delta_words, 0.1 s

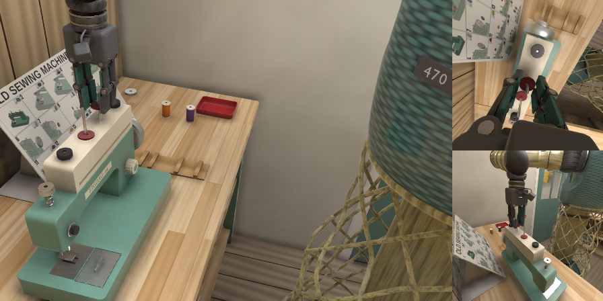R -222 394 703, 0 100 0, 98 0 -21, 29. Base. Camera 694, 5 58 81, 100 -9 0

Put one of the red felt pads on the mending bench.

R up 17 away 1 tipaway 0 close 5
